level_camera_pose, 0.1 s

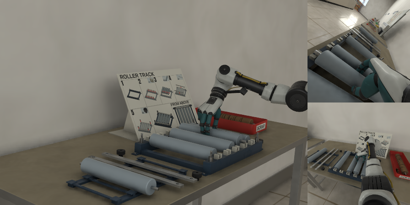R 248 460 1797, -3 100 -4, -61 -4 -79, 41, tips 15 19 124, 23 75 125, 6 75 125, -10 42 56, -22 42 51. Base. Camera 532, 1 19 98, 100 -5 0
R562615699497600496439496421041t500500500i500500500m500500500r500500500l500500500 B500500500

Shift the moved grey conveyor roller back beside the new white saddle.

R562616699498600496439496421026t503536488i499484496m500483495
